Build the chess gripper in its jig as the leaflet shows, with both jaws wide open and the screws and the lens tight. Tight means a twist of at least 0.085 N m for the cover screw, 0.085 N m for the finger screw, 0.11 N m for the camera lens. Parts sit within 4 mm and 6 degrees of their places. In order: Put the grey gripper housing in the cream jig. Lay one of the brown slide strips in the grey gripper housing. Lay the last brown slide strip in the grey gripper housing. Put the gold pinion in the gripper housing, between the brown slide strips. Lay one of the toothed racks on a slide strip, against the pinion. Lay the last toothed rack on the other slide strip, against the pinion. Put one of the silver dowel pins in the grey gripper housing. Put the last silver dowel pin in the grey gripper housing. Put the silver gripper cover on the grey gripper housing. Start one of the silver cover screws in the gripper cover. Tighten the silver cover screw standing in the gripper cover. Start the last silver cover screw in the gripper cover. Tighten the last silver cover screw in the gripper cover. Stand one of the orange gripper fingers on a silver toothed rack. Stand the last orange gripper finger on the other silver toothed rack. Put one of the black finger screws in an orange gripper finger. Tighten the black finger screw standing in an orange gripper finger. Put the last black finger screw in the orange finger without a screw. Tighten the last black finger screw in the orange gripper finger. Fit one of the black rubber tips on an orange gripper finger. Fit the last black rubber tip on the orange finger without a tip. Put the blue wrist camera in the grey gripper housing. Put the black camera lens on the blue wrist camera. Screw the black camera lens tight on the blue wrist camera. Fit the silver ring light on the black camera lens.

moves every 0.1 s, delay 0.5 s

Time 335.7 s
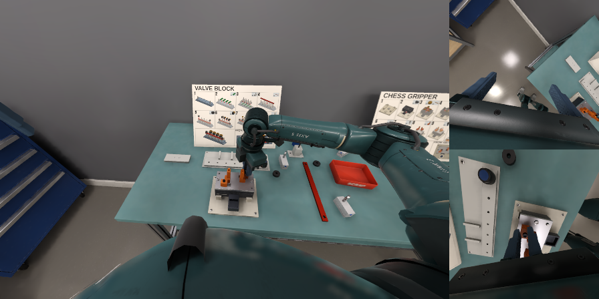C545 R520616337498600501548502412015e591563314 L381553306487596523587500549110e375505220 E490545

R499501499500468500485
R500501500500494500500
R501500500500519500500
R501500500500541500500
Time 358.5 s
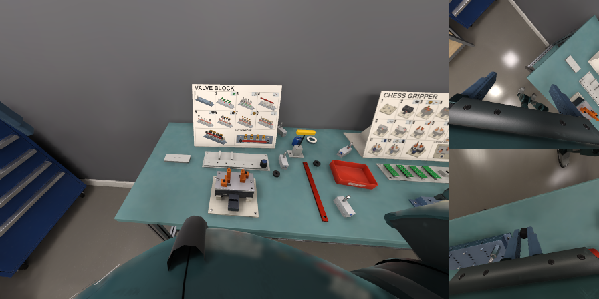C545 R663625297503600501400503509015e632532241 L381553306487596523587500549110e375505220 E490545

R446488510500478501500
R446489510500478501500
R446490510500478501500e503511516
R446491511500477500500e504515520
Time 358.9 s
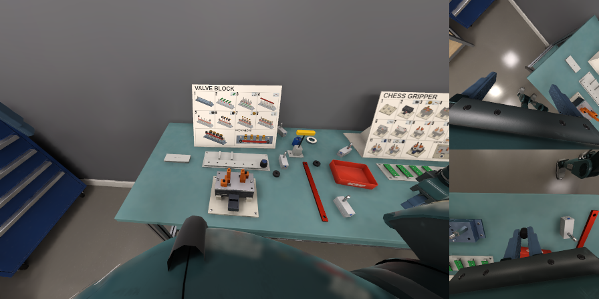C545 R638615303502600502403503477015e631528237 L381553306487596523587500549110e375505220 E490545

R446491512500477500500
R446491512499478501500
R445490512499478501500
R442490512500477500500
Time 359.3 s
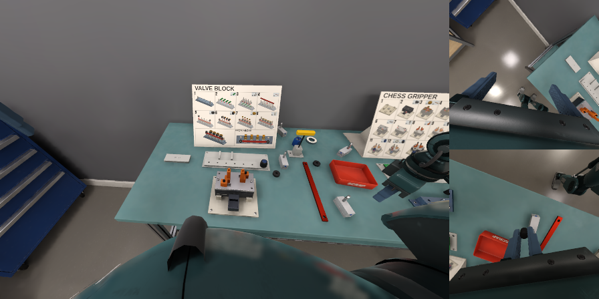C545 R615610308501600502415502447015e631528240 L381553306487596523587500549110e375505220 E490545

R443490512500477500500
R444490512500478500500
R446490511500478501500
R447491511500478501500e475521553
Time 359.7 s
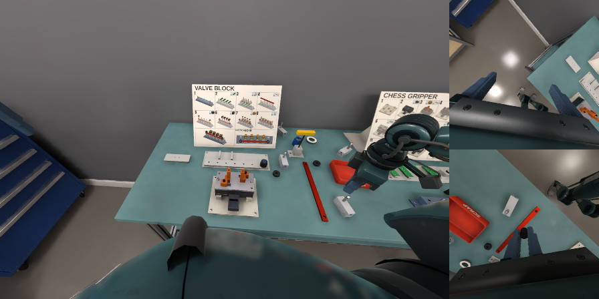C545 R592606313501600502438502422015e632535251 L381553306487596523587500549110e375505220 E490545

R447493511500480500500
R448495511500481500500
R451496510500483500500
R454497509500485500500
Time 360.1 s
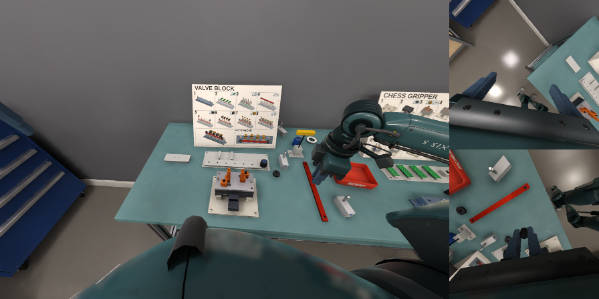C545 R567601319500600502467502405015e628547273 L381553306487596523587500549110e375505220 E490545

R455499508500486500500
R454501508500486501500e460502530
R454501509500486501500e462493527
R455500509501486501500e461492524
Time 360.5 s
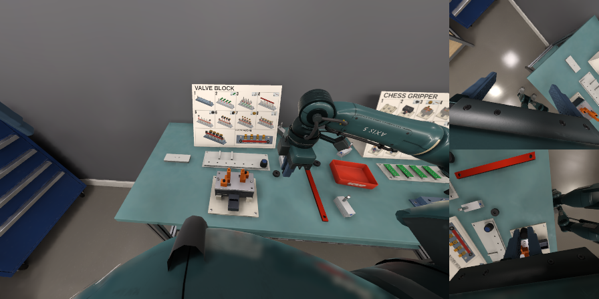C545 R545598324500600501497501400015e615555296 L381553306487596523587500549110e375505220 E490545

R457500509501486501500
R461501509500487500500
R471504507500491500500
R482507504500495501500
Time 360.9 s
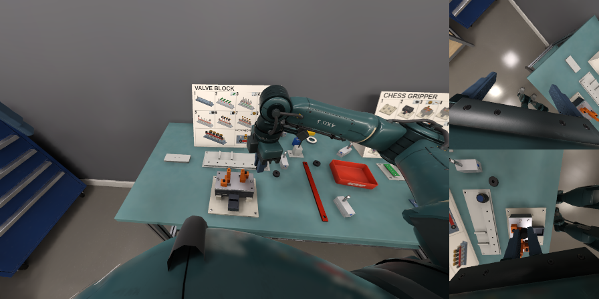C545 R527598327500600501516501401015e597559311 L381553306487596523587500549110e375505220 E490545

R492508501
R498506500500499500500
R500503500
hold
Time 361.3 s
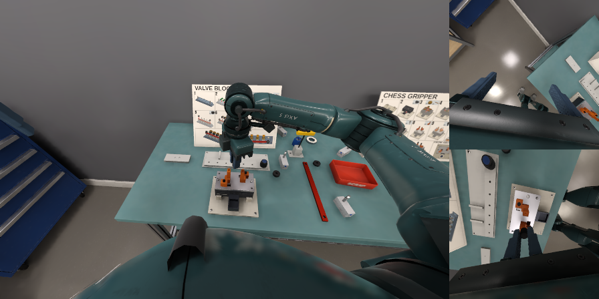C545 R506599331499600501537501407015e580557320 L381553306487596523587500549110e375505220 E490545

hold
hold
hold
hold
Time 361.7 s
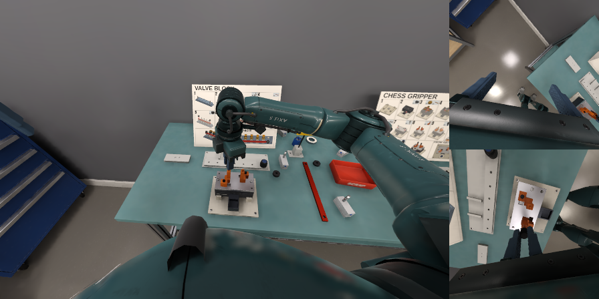C545 R503602332499600501541501409015e575558321 L381553306487596523587500549110e375505220 E490545

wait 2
R500500499
R501501499
R501502499500501500500
R501503499
R501504499501501500500
R501505500
R501505500500501500500
R501506500
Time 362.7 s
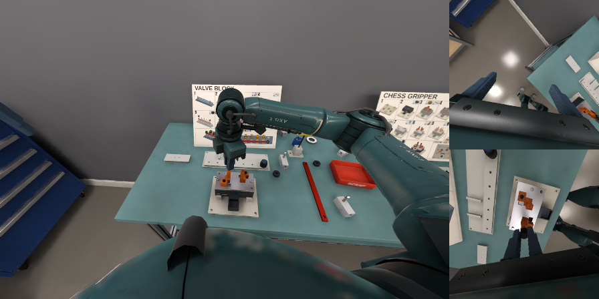C545 R503602332499600501540501409015e576558321 L381553306487596523587500549110e375505220 E490545

R501508499
R501510499
R501508499
R501509498
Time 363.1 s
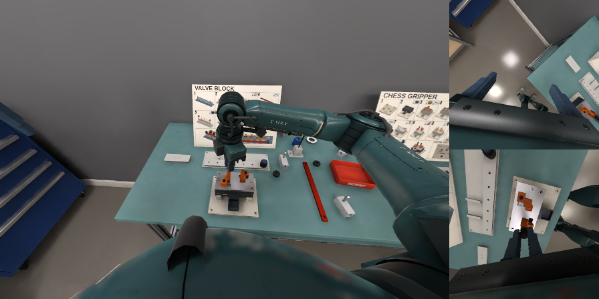C545 R504603332499600502539502408015e576559321 L381553306487596523587500549110e375505220 E490545

R501509498
R501508499
hold
hold
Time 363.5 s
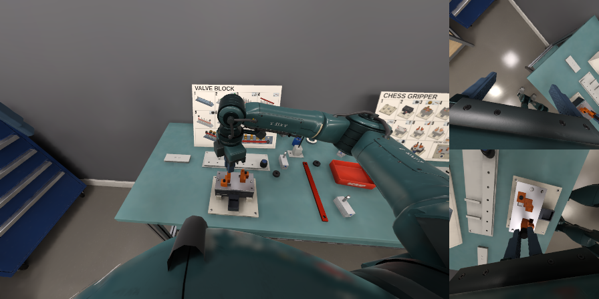C545 R504605332498600502539502408015e577560321 L381553306487596523587500549110e375505220 E490545

hold
hold
hold
R501506499
R501505499
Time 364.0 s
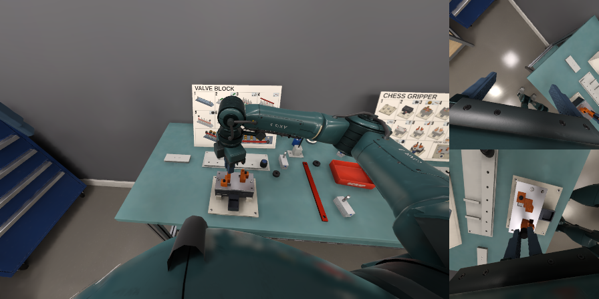C545 R504606332498600502539502408015e577561321 L381553306487596523587500549110e375505220 E490545

R500503499
R500501499
R500500499
R500498499
hold
R499498500
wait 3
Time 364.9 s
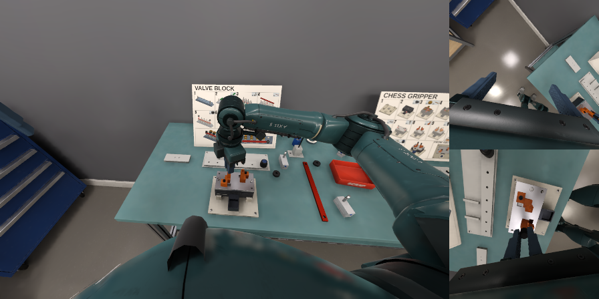C545 R504606331499600501539502408015e576560320 L381553306487596523587500549110e375505220 E490545

R500500500
R500500500500500500515
R500501500500500500509
hold
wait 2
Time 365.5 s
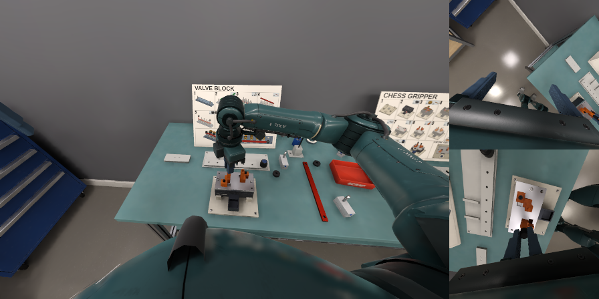C545 R503606331499600501539502408015e576560320 L381553306487596523587500549110e375505220 E490545

hold
hold
hold
R500497500
R500493500
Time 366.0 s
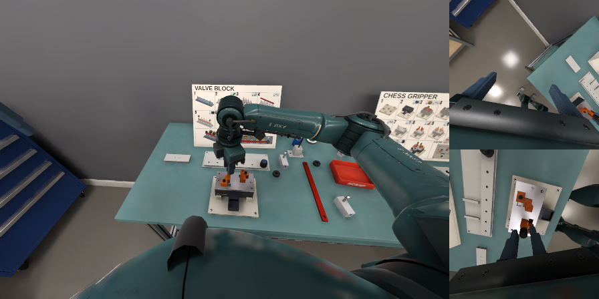C545 R503606331499600501539502408024e576560320 L381553306487596523587500549110e375505220 E490545

R501487500
R503483500
R513482499
R525483497
R535489496
R540496496
R543504495
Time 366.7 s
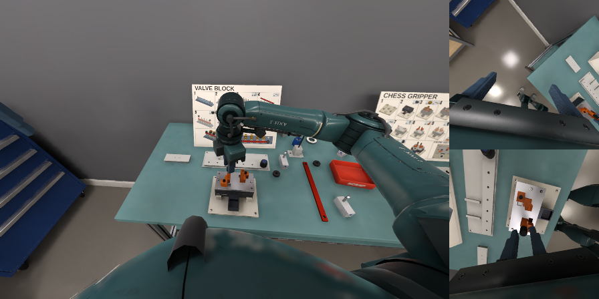C545 R503603331499600501539502408024e576559321 L381553306487596523587500549110e375505220 E490545

R542509495
R534511496
R525511497
R513507498
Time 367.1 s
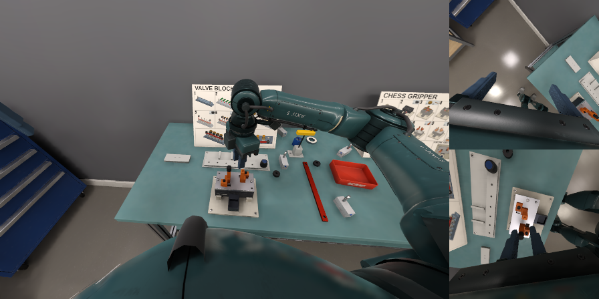C545 R511596331499600502539502408024e585556318 L381553306487596523587500549110e375505220 E490545

R504503500
hold
hold
hold
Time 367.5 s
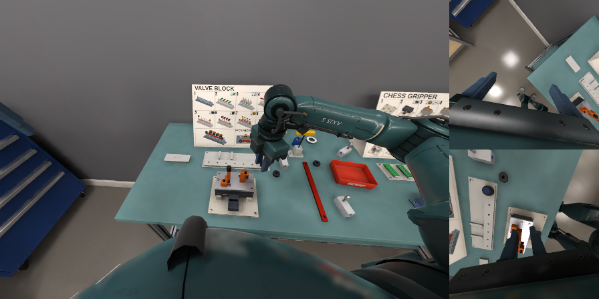C545 R530599329499600501539502408024e601556309 L381553306487596523587500549110e375505220 E490545

B500497500
B500492500
B500487500
B500482500
